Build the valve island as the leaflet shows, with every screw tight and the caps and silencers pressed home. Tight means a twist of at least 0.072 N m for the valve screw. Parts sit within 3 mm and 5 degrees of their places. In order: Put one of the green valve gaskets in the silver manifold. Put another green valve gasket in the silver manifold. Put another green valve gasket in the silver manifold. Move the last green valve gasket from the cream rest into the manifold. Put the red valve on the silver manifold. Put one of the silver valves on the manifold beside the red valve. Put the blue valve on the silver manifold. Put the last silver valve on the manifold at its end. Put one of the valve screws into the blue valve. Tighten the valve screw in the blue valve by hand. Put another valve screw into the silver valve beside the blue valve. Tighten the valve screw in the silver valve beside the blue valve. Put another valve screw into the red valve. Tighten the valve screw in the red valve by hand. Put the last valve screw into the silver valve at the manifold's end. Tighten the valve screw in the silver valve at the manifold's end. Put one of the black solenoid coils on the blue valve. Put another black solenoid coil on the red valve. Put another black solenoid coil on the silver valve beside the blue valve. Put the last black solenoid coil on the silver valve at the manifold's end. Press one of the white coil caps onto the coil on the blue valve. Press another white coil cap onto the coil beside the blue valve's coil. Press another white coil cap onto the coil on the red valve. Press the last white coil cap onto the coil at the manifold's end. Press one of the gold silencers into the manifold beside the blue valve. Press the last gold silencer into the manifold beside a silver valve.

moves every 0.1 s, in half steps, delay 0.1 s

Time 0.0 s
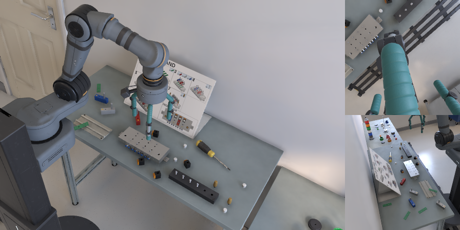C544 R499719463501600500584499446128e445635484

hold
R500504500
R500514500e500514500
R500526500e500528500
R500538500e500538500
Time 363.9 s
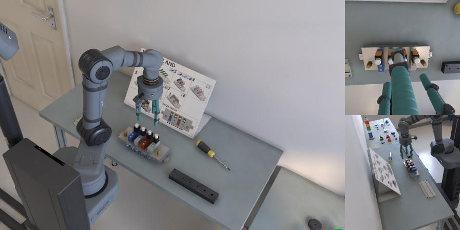C544 R496760514501600499599499517077e452670478

R500506500502500501539
hold
hold
hold
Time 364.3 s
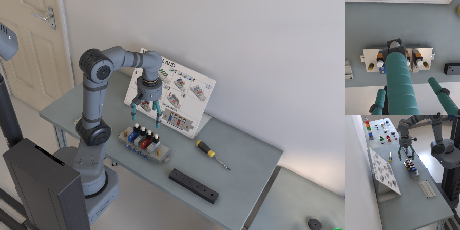C544 R496762515501600500599499517113e452670479

hold
hold
hold
hold
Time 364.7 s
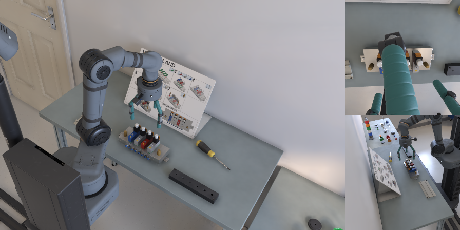C544 R496762515501600500599499517125e452670479

hold
hold
hold
hold
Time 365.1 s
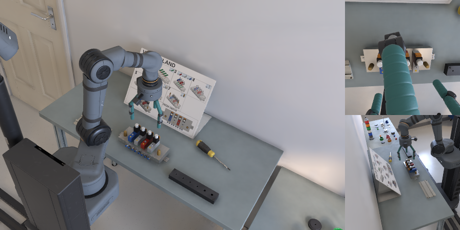C544 R496762515501600500599499517125e452670479

hold
hold
hold
hold
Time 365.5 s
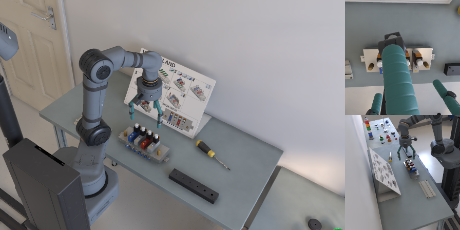C544 R496762515501600500599499517125e452670479

done
